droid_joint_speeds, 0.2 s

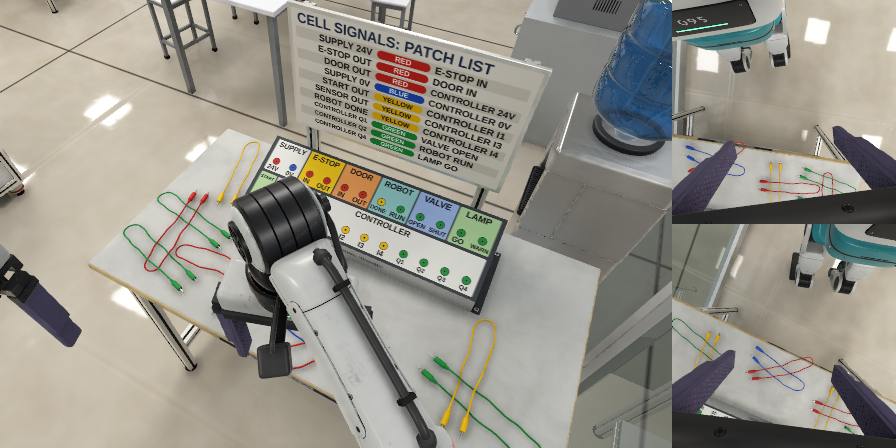R joints -24 147 61 80 140 -111 42, 380 -222 452, 0 0 -100, 0 100 0, 128. L joints 146 25 -97 79 139 -115 62, 349 128 467, 0 0 -100, 0 100 0, 128. Torso joints 341. Base. Camera 178 -302 981, 61 11 -79, 18 -98 0

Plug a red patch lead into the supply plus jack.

[-0.04, 0.02, -0.01, -0.04, -0.02, 0.01, -0.03, 0.00, -0.04, -0.03, -0.02, -0.05, -0.02, 0.00, -0.04, 0.00, 0.000, 0.063, 0.000, -0.08]
